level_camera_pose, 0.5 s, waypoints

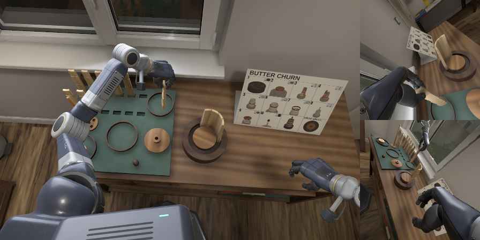R 389 842 145, 0 100 0, -54 0 84, 32, tips 15 23 124, 24 70 126, 6 70 125, -10 40 66, -22 38 59. L -61 900 527, 0 100 0, -98 0 -22, 5, tips 14 -36 124, 23 -55 126, 6 -57 125, -10 -42 56, -22 -42 50. Base. Camera 1195, 0 92 39, 100 0 0
R597711286500600500446500584032t500500500i500500500m500500500r500500500l500500500 L485725382500600500402500478005t500500500i500500500m500500500r500500500l500500500 B500500500

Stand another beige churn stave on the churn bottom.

R597710287500600500445500584032i499501500r500501500 L500725369500600500409500542000t504476490i498513495m500511495r499500501
